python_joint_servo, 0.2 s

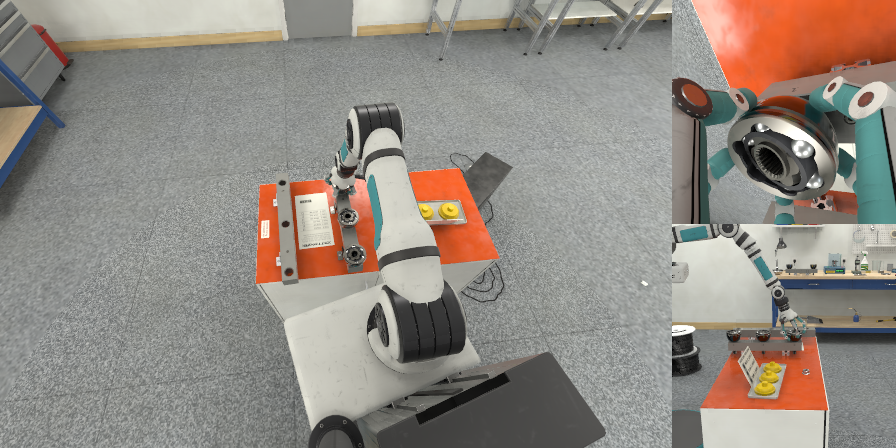R joints 11 70 79 0 10 -108, 725 -132 117, 35 -7 -94, -10 99 -11, 77, tips 0 -47 146, 44 -16 147, 28 38 147, -27 38 147, -48 -17 146. Torso joints 871. Base. Camera 8 162 1062, 49 -18 -85, -35 -94 0
arm.servo_j([0.196, 1.228, 1.372, -0.003, 0.177, -1.884])
arm.gripper.move(0.077)
arm.move_thumb(0.000, -0.047, 0.146)
arm.move_index(0.044, -0.016, 0.147)
arm.move_middle(0.028, 0.038, 0.147)
arm.move_ring(-0.027, 0.038, 0.147)
arm.move_little(-0.048, -0.017, 0.146)
torso.move(0.871)
base.move(0.000, 0.000, 0.000)

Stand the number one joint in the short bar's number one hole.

arm.servo_j([0.196, 1.206, 1.393, -0.009, 0.178, -1.878])
arm.gripper.move(0.080)
arm.move_thumb(0.000, -0.049, 0.146)
arm.move_index(0.046, -0.016, 0.147)
arm.move_middle(0.029, 0.039, 0.147)
arm.move_ring(-0.028, 0.040, 0.147)
arm.move_little(-0.050, -0.017, 0.146)
